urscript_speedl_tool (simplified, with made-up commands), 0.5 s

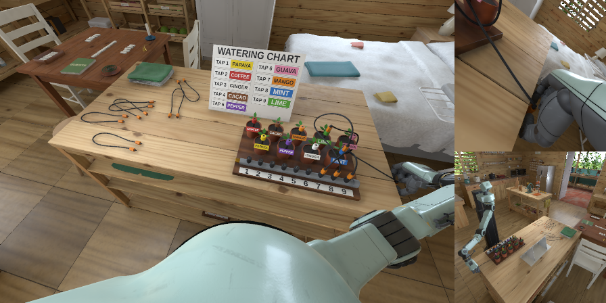R 672 668 343, -5 100 1, 24 0 97, 12, tips 22 34 129, 23 79 131, 8 53 90, -13 48 80. Base. Camera 1455, 0 79 61, 100 0 0

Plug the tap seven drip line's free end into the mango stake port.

speedl(in_tool([0.000, 0.000, 0.000, 0.00, 0.00, 0.00]), a=5)
rq_move(248)
set_thumb([0.000, 0.004, 0.000])
set_index([0.003, -0.013, 0.001])
set_middle([0.000, 0.000, 0.000])
set_ring([0.000, 0.000, 0.000])
set_base([0.000, 0.000, 0.000])
